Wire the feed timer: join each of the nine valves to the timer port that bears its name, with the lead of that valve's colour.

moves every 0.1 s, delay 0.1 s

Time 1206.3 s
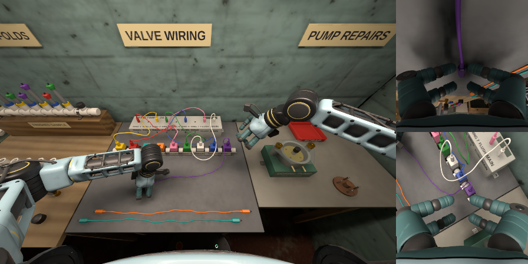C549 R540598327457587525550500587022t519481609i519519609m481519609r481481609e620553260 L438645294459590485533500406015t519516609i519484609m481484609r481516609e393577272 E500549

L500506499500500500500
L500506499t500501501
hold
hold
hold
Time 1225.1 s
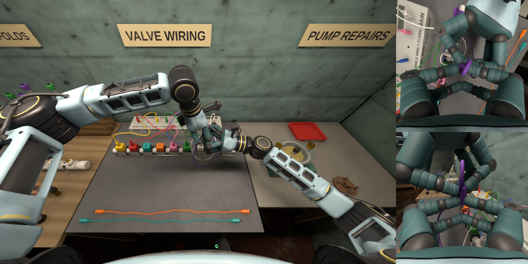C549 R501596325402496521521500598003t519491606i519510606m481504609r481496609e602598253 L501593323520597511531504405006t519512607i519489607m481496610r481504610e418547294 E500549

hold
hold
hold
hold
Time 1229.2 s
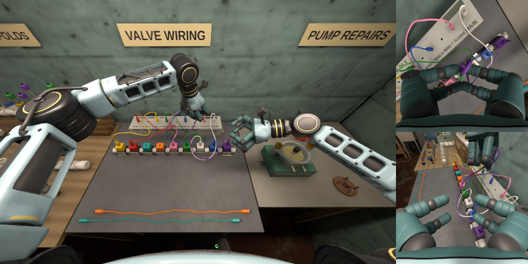C549 R529592324413545520523501597037t519473611i519527611m481526611r481473611e620570250 L496597354513597520579502439006t519512607i519490606m481496610r481504610e428549297 E500549

R510510494495501476500 L488547536501483499500e521520502
R509509495495501476500 L490545530501486499500e521519501
R509509495495501477500 L494541522501491499500
R508508495495501479500 L496536515
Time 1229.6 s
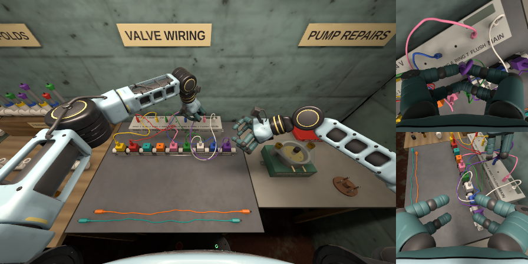C549 R533596322428567518524500597037t519473611i519527611m481527611r481473611e620568254 L492611366510597521589500455006t519512607i519490606m481496610r481504610e435555298 E500549

R506506496496501483500 L499528508501497500500
R504503497497501488500 L500519504
R502501498499501492500 L500511501
hold
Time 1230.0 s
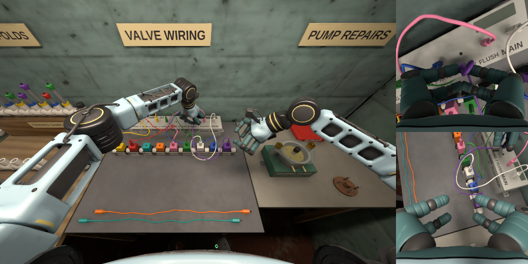C549 R535598321442580515526500597037t519473611i519527611m481527611r481473611e618568257 L492620369510597522591500458006t519512607i519490606m481496610r481504610e438559297 E500549

hold
hold
hold
R499500499
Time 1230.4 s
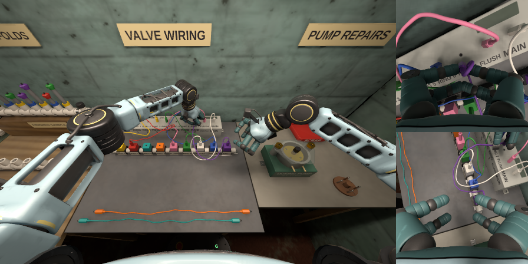C549 R535599322444581516526499597037t519473611i519527611m481527611r481473611e618568258 L492621369510597523591501458006t519512607i519490606m481496610r481504610e438559297 E500549

hold
R498500498
R498500498 L498500499
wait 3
L499500498i500520480
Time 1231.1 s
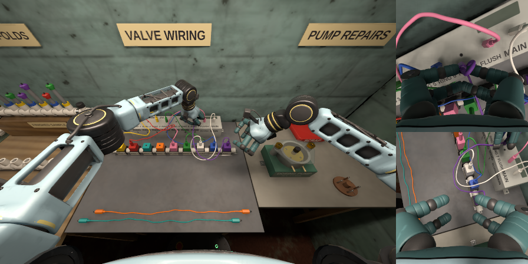C549 R535599321444581516526500597037t519473611i519527611m481527611r481473611e618568258 L492621369509597523591501458006t519512607i519490606m481496610r481504610e438559297 E500549

hold
L499500499
L500501501
L501503504
L502505508501501499500
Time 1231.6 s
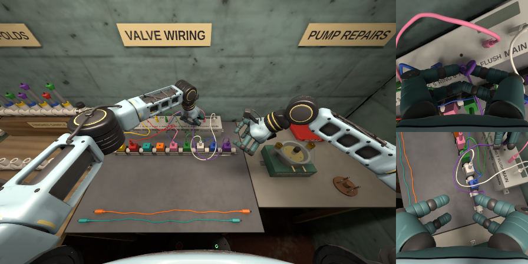C549 R535599321444581516526499597037t519473611i519527611m481527611r481473611e618568258 L492621370509597523591501458006t519512607i519490606m481496610r481504610e439559298 E500549

L502506509
L502508507
L500509505
L500510502
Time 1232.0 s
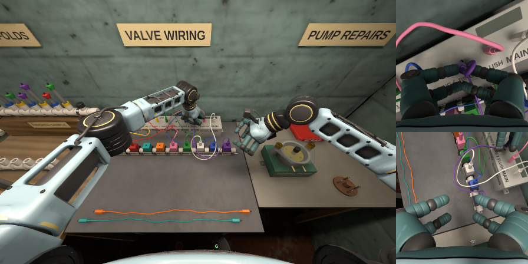C549 R535599321444581516526499597037t519473611i519527611m481527611r481473611e618568258 L493624373510597523590501457006t519512607i519490606m481496610r481504610e444561297 E500549

L499510500500500500500
L500509499
L499510499
hold
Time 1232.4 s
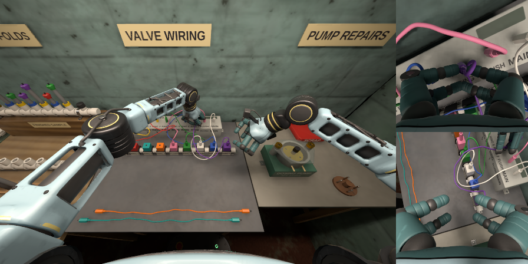C549 R535599322444581516526499597037t519473611i519527611m481527611r481473611e618568259 L493625374510597524590501457006t519512607i519490605m481496610r481504610e445562298 E500549

hold
hold
hold
L497505499
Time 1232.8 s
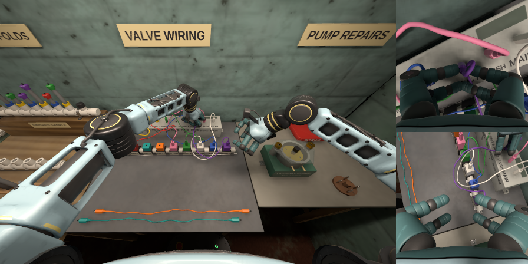C549 R535599322444581516526499597037t519473611i519527611m481527611r481473611e618568259 L493626374510597524590501457006t519512606i519490605m481496610r481504610e445562298 E500549

L497508499t500485487
L497511499
L497514499
L497516499
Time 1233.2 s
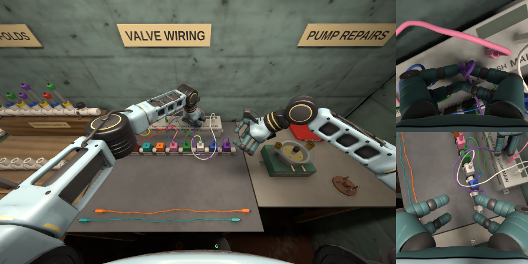C549 R535599322444581516526499597037t519473611i519527611m481527611r481473611e618568259 L493627374510596524590501457006t519512606i519490605m481496610r481504610e446563298 E500549

L497516499
hold
hold
L497514499
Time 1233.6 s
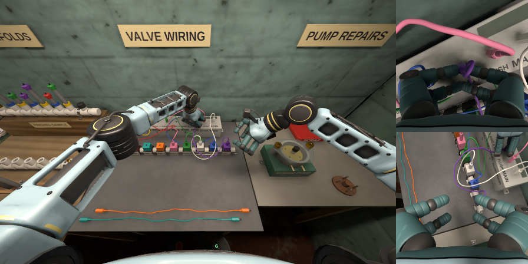C549 R535599322444581516526499597037t519473611i519527611m481527611r481473611e617568260 L493628375510596525590502457006t519511606i519490604m481496610r481504610e447563298 E500549

L497510499
L497506499
L498502499
L498499499
hold
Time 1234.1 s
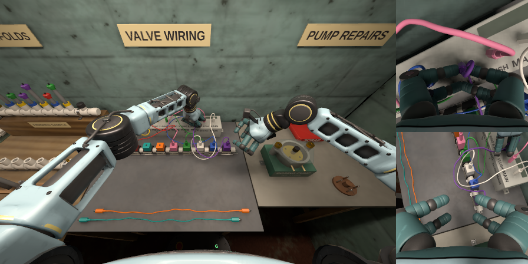C549 R535599322444581516526499597037t519473611i519527611m481527611r481473611e617568259 L493627374510597524590501457006t519512606i519490604m481496610r481504610e446563297 E500549

hold
hold
Lm500524469r500476469
Lt500489492i500515488m500518479r500482479
Lt500499499i500503499m500501493r500499493
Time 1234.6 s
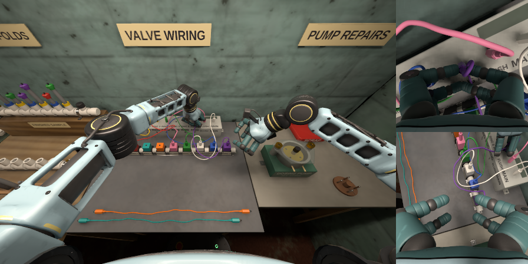C549 R535599321444581516526499597037t519473611i519527611m481527611r481473611e618568258 L493627373510597524590501457006t519512606i519489605m481496610r481504610e446562297 E500549

Lt500506503i500493504m500487499r500513499
Lt500508503i500491504m500486500r500514500
Lt500507503i500491504
Lt500505502i500493503
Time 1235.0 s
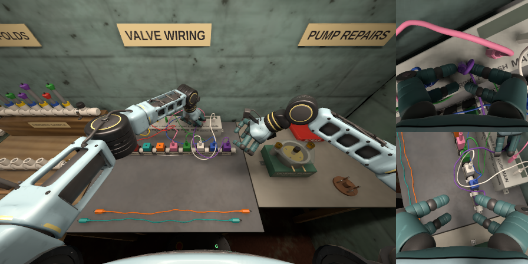C549 R535599321444581516526499597037t519473611i519527611m481527611r481473611e618568258 L493627373510597523590501457020t519519609i519482608m481484609r481516609e446562297 E500549

Lt500503501i500495502
hold
L497500499
hold
Lt500499500i500500501
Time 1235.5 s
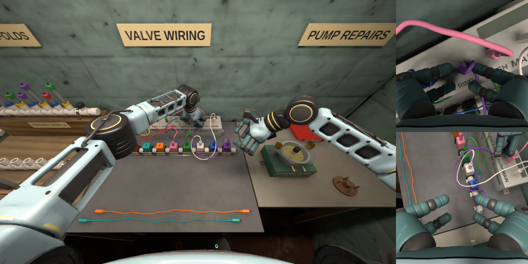C549 R535599321444581516526499597037t519473611i519527611m481527611r481473611e618568258 L493627373510597524590501457027t519521610i519478610m481481609r481519609e446562297 E500549

hold
L498498498i500501500
L498496498t500499500
L497490496t500499499i500501499
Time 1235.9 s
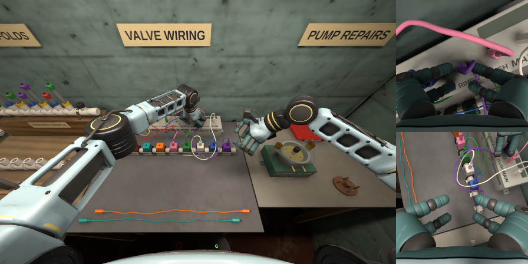C549 R535599321444581516526499597037t519473611i519527611m481527611r481473611e618568258 L493627373510597523590501457025t519520610i519479610m481481609r481519609e445562297 E500549

L495484493t500499499i500501499
L493475487i500501499e476486503
L491467482i500501500e469481502
L490458477i500501500
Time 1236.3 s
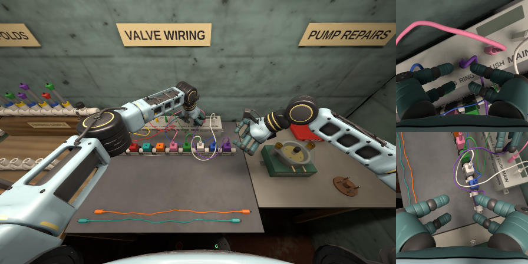C549 R535599321444581516526500597037t519473611i519527611m481527611r481473611e618568258 L492622371510597523590501457023t519519609i519480609m481481609r481519609e438559297 E500549

L489452475
L489446475
L489444475500501500500
L487450473501504499500
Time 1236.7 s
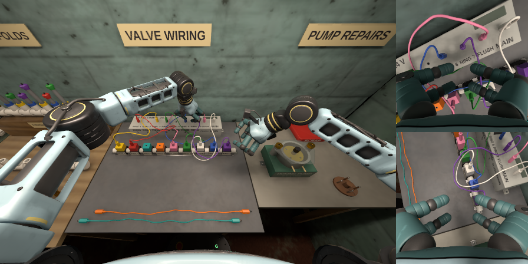C549 R535599321444581516526500597037t519473611i519527611m481527611r481473611e618568258 L489606364510597524590501457022t519519609i519481609m481481609r481519609e427551297 E500549

L485461470502508498500e465484491
L481477465503513496500e456492486
R499500499500500500500 L478489460504517494500
L476500456505521493500
